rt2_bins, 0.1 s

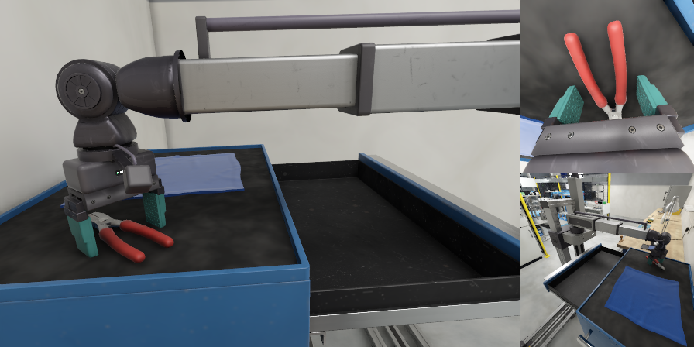R 821 1 972, 0 0 -100, 68 73 0, 86. Base. Camera 651 382 1156, -5 -96 -29, -100 6 -4

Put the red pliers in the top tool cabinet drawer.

0 128 128 128 128 128 128 131 128 128 128
